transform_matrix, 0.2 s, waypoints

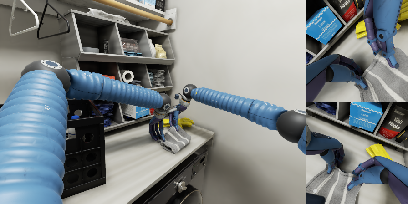R 873 42 64, -50 4 -87, 74 53 -41, 6, tips 15 24 145, 23 45 142, 5 45 142, -11 43 137. L 825 123 21, -14 -25 -96, -78 -56 27, 26, tips 15 -20 144, 23 -62 142, 6 -61 142, -11 -62 137. Camera 26 175 432, 97 1 -24, 2 -100 5
right matrix: -0.444 0.744 -0.500 0.873 0.846 0.531 0.039 0.042 0.295 -0.406 -0.865 0.064; gripper: 0.006; thumb: 0.015 0.024 0.145; index: 0.023 0.045 0.142; middle: 0.005 0.045 0.142; ring: -0.011 0.043 0.137
left matrix: 0.607 -0.782 -0.142 0.825 -0.786 -0.564 -0.254 0.123 0.118 0.266 -0.957 0.021; gripper: 0.026; thumb: 0.015 -0.020 0.144; index: 0.023 -0.062 0.142; middle: 0.006 -0.061 0.142; ring: -0.011 -0.062 0.137

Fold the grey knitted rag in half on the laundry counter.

right matrix: -0.443 0.743 -0.502 0.873 0.846 0.531 0.039 0.042 0.295 -0.407 -0.864 0.064; gripper: 0.000; thumb: 0.017 0.065 0.138; index: 0.017 0.024 0.131; middle: 0.005 0.034 0.136; ring: -0.010 0.038 0.134
left matrix: 0.609 -0.775 -0.171 0.822 -0.784 -0.555 -0.279 0.121 0.122 0.304 -0.945 0.020; gripper: 0.017; thumb: 0.015 -0.025 0.144; index: 0.023 -0.057 0.142; middle: 0.006 -0.056 0.142; ring: -0.011 -0.057 0.137
